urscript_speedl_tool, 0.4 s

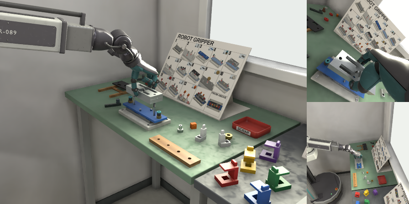R -35 416 1130, -1 100 -1, 80 2 60, 52, tips 15 13 122, 24 80 123, 6 80 123, -8 28 64, -17 31 56. Base. Camera 529, 0 38 93, 100 0 0

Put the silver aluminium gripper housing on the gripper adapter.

speedl(in_tool([0.000, 0.000, 0.011, 0.00, 0.00, 0.00]), a=5)
rq_move(153)
set_thumb([0.000, 0.000, 0.000])
set_index([0.000, 0.000, 0.000])
set_middle([0.000, 0.000, 0.000])
set_ring([0.000, 0.000, 0.000])
set_little([0.000, 0.000, 0.000])
set_base([0.000, 0.000, 0.000])
